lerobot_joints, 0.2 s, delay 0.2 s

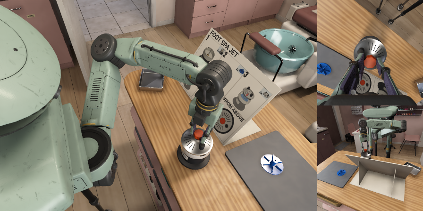R joints -69 114 64 122 -124 -98 85, 572 -6 156, 0 0 -100, -55 83 0, 32. Torso joints 618. Base. Camera 294 -310 752, 25 60 -76, 92 -39 0
{"j1.pos": -68.6, "j2.pos": 113.6, "j3.pos": 63.8, "j4.pos": 121.8, "j5.pos": -123.7, "j6.pos": -97.6, "j7.pos": 85.4, "grip.pos": 26, "t1.pos": 617.6, "forward.pos": 0.0, "left.pos": 0.0, "turn_left.pos": 0.0}

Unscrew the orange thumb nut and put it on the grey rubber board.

{"j1.pos": -69.0, "j2.pos": 114.8, "j3.pos": 64.3, "j4.pos": 121.6, "j5.pos": -124.5, "j6.pos": -96.7, "j7.pos": 28.4, "grip.pos": 19, "t1.pos": 616.5, "forward.pos": -0.3, "left.pos": 0.1, "turn_left.pos": 0.0}
